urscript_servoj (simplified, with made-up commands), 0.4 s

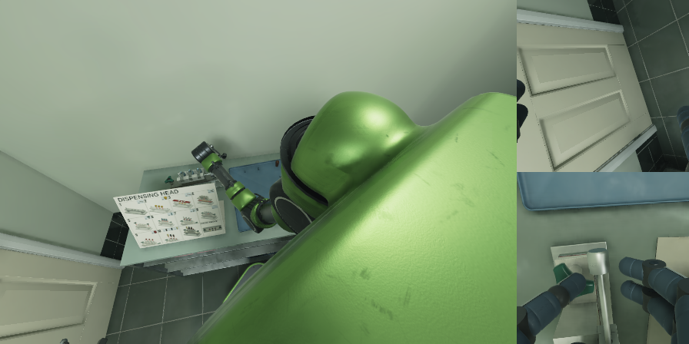R joints 9 16 90 -20 -74 -153, 594 -341 145, -8 -1 -100, -79 61 5, 29, tips 0 -24 145, 12 22 146, -12 23 146. L joints 36 -13 114 2 -96 -20, 427 422 110, 68 18 -71, -68 -18 -71, 126, tips 0 75 145, 12 -74 147, -12 -74 147. Torso joints 744. Base. Head -52 55. Camera 78 -57 919, 35 -45 -82, -79 -61 0
right: servoj([0.1575, 0.2771, 1.5692, -0.3427, -1.2946, -2.6670])
right: rq_move(197)
right: set_thumb([0.000, -0.024, 0.145])
right: set_index([0.012, 0.022, 0.146])
right: set_middle([-0.012, 0.023, 0.146])
left: servoj([0.6237, -0.2260, 1.9828, 0.0333, -1.6722, -0.3565])
left: rq_move(0)
left: set_thumb([0.000, 0.075, 0.145])
left: set_index([0.012, -0.074, 0.147])
left: set_middle([-0.012, -0.074, 0.147])
set_torso([0.744])
set_base([0.000, 0.000, 0.0000])
set_head([-0.9087, 0.9588])

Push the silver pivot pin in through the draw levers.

right: servoj([0.2654, 0.2178, 1.6572, -0.2563, -1.2818, -2.7669])
right: rq_move(196)
left: servoj([0.6229, -0.2252, 1.9819, 0.0329, -1.6723, -0.3556])
set_base([0.000, 0.000, -0.0001])
set_head([-0.9073, 0.9591])
